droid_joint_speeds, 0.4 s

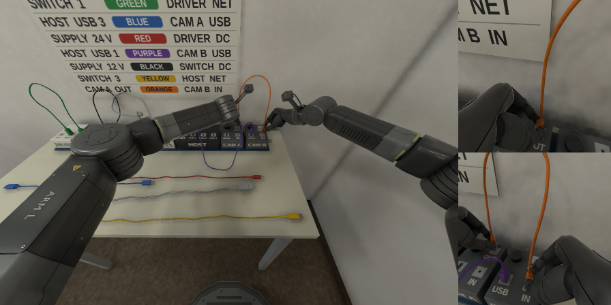R joints 97 42 -88 79 81 -39 54, 689 -149 89, 8 56 -83, 100 -6 6, 0, tips 15 36 124, 16 57 126, 6 45 64, -10 43 57, -22 42 52. L joints 99 6 -92 60 46 -58 112, 746 -33 85, 35 -46 -82, -83 -55 -4, 0, tips 16 -36 124, 16 -56 125, 7 -46 62, -10 -43 56, -22 -42 51. Torso joints 180. Base. Head 0 35. Camera 166 -1 465, 71 0 -70, 0 -100 0

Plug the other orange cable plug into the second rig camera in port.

[0.02, -0.01, -0.08, -0.02, 0.06, 0.05, -0.01, 1.00, 0.005, 0.031, -0.015, 0.007, -0.028, -0.017, 0.000, 0.000, -0.003, 0.000, 0.000, 0.000, 0.000, 0.000, 0.000, -0.03, 0.00, 0.00, -0.01, -0.02, 0.04, 0.01, 1.00, 0.004, -0.032, -0.015, 0.008, 0.028, -0.016, 0.000, 0.002, 0.003, 0.000, 0.000, 0.000, 0.000, 0.000, 0.000, -0.001, 0.000, 0.000, 0.000, 0.00, 0.00]
